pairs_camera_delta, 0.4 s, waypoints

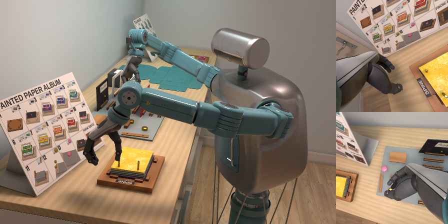R -133 -101 1738, 38 81 -44, -69 57 45, 16, tips 15 31 125, 21 62 126, 4 62 126. L -185 139 1271, 12 93 36, 99 -11 -3, 50, tips 15 -14 124, 21 -79 125, 4 -79 125. Base. Camera 717, 9 -93 -35

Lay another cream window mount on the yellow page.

R: position x=-4 y=-73 z=+147 rotation rx=+1.7 ry=-7.1 rz=+14.1 thumb thumb_x=+0 thumb_y=+0 thumb_z=+0 index index_x=+0 index_y=+0 index_z=+0 middle middle_x=+0 middle_y=+0 middle_z=+0 | L: position x=-1 y=+1 z=+0 grip=-1 thumb thumb_x=+0 thumb_y=+0 thumb_z=+0 index index_x=+0 index_y=+0 index_z=+0 middle middle_x=+0 middle_y=+0 middle_z=+0
